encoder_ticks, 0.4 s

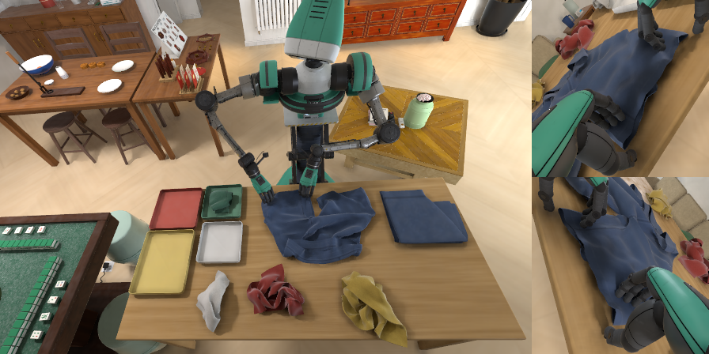R joints 82 79 -116 117 61 -21 10, 395 -252 16, 1 0 -100, 76 65 1, 46, tips 15 16 124, 21 77 125, 4 77 125, -13 78 122, -27 80 109. L joints 52 27 -87 112 14 -71 66, 375 -57 16, 1 0 -100, -90 43 -1, 46, tips 15 -16 124, 21 -78 125, 4 -77 125, -12 -78 122, -27 -80 109. Torso joints 284. Base. Camera 1128 -148 1108, -61 -8 -79, -1 100 -9
2983,2947,733,3376,2740,1811,2166,46,15,16,124,21,77,125,4,77,125,-13,78,122,-27,80,109,2636,2351,1053,3323,2211,1238,2799,46,15,-16,124,21,-78,125,4,-77,125,-12,-78,122,-27,-80,109,284,0,0,2048

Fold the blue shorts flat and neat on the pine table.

2984,2948,733,3377,2743,1807,2163,36,15,22,124,21,72,125,4,73,125,-13,72,122,-27,74,109,2643,2351,1049,3324,2215,1237,2802,36,15,-22,124,21,-72,125,4,-72,125,-12,-72,122,-27,-75,109,283,0,0,2048
